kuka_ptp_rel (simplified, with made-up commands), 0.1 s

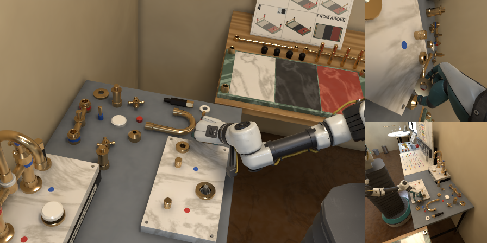R joints -27 37 95 -27 -55 36, 277 -559 55, -19 -68 -71, 96 -27 0, 32, tips 15 13 124, 15 77 125, 6 45 63, -10 43 56, -22 42 51. Torso joints 453. Base. Camera 504 299 938, -12 -72 -69, -99 9 8

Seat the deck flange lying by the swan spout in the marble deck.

PTP_REL {A1 -0.42, A2 0.69, A3 0.60, A4 1.28, A5 0.11, A6 0.45}
GRIP(17.5)
